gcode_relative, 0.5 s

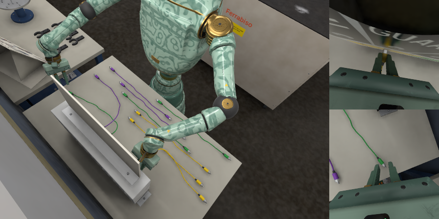R 566 -263 76, 20 39 -90, 98 -15 15, 25. L 589 343 83, 41 1 -91, 1 -100 -1, 12. Base. Camera 721 508 982, -41 -28 -87, -68 72 9

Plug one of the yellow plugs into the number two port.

T2 G91 G1 X-0.1 Y0.2 Z-0.2 A0.1 B0.1 C0.2 S24.5
